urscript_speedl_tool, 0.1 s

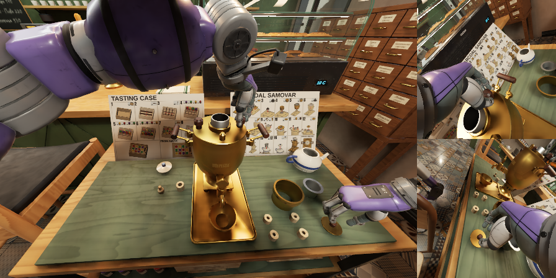R 370 410 173, 0 100 0, -94 0 33, 28, tips 15 26 124, 23 68 125, 6 68 126, -10 40 66. L 93 192 347, -1 100 0, -51 -1 -86, 19, tips 16 -30 124, 24 -63 125, 6 -65 125, -10 -41 58. Base. Head -8 37. Camera 479, 0 60 80, 100 0 0

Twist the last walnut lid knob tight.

speedl(in_tool([0.000, 0.000, 0.000, 0.00, 0.00, 0.00]), a=5) # right
rq_move(182) # right
set_thumb([0.000, 0.000, 0.000]) # right
set_index([0.000, 0.000, 0.000]) # right
set_middle([0.000, 0.000, 0.000]) # right
set_ring([0.000, 0.000, 0.000]) # right
speedl(in_tool([0.000, 0.000, 0.000, 0.02, -0.01, 1.54]), a=5) # left
rq_move(243) # left
set_thumb([0.000, 0.000, 0.000]) # left
set_index([0.000, 0.000, 0.000]) # left
set_middle([0.000, 0.000, 0.000]) # left
set_ring([0.000, 0.000, 0.000]) # left
set_base([0.000, 0.000, 0.00])
set_head([0.00, 0.00])
